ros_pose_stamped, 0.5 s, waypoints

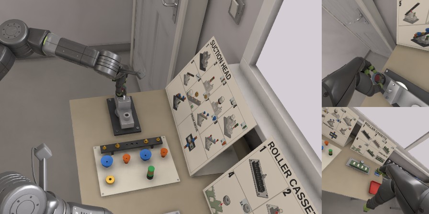R 525 -150 293, 0 0 -100, 100 0 0, 96, tips 15 -12 123, 21 106 124, 4 106 125, -13 107 122, -28 104 102. L 574 468 94, -1 0 -100, -29 -96 1, 20, tips 16 -22 124, 15 -71 126, 6 -43 71, -10 -40 63, -21 -39 57. Base. Camera 567 -392 954, 13 66 -74, 99 -7 11
right_pose: {position: {x: 0.5245, y: -0.1496, z: 0.2934}, orientation: {x: -0.707, y: -0.707, z: 0.001, w: 0.000}}
right_gripper: {position: 0.0960}
right_thumb: {thumb_x: 0.0150, thumb_y: -0.0120, thumb_z: 0.1231}
right_index: {index_x: 0.0211, index_y: 0.1057, index_z: 0.1242}
right_middle: {middle_x: 0.0040, middle_y: 0.1062, middle_z: 0.1253}
right_ring: {ring_x: -0.0125, ring_y: 0.1067, ring_z: 0.1216}
right_little: {little_x: -0.0282, little_y: 0.1044, little_z: 0.1022}
left_pose: {position: {x: 0.5744, y: 0.4681, z: 0.0939}, orientation: {x: 0.989, y: -0.145, z: -0.004, w: 0.003}}
left_gripper: {position: 0.0201}
left_thumb: {thumb_x: 0.0162, thumb_y: -0.0223, thumb_z: 0.1243}
left_index: {index_x: 0.0154, index_y: -0.0713, index_z: 0.1256}
left_middle: {middle_x: 0.0060, middle_y: -0.0434, middle_z: 0.0714}
left_ring: {ring_x: -0.0101, ring_y: -0.0398, ring_z: 0.0632}
left_little: {little_x: -0.0210, little_y: -0.0391, little_z: 0.0571}
base: {forward: 0.0000, left: 0.0000, turn_left: 0.000}

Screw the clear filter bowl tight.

right_pose: {position: {x: 0.5252, y: -0.1501, z: 0.2929}, orientation: {x: -0.707, y: -0.707, z: 0.001, w: 0.000}}
left_pose: {position: {x: 0.5744, y: 0.4681, z: 0.0959}, orientation: {x: 0.779, y: -0.627, z: 0.000, w: 0.002}}
left_gripper: {position: 0.0053}
left_thumb: {thumb_x: 0.0150, thumb_y: -0.0327, thumb_z: 0.1225}
left_index: {index_x: 0.0170, index_y: -0.0585, index_z: 0.1228}
left_middle: {middle_x: 0.0061, middle_y: -0.0434, middle_z: 0.0656}
left_ring: {ring_x: -0.0099, ring_y: -0.0408, ring_z: 0.0576}
left_little: {little_x: -0.0207, little_y: -0.0399, little_z: 0.0526}
base: {forward: 0.0000, left: -0.0001, turn_left: -0.001}
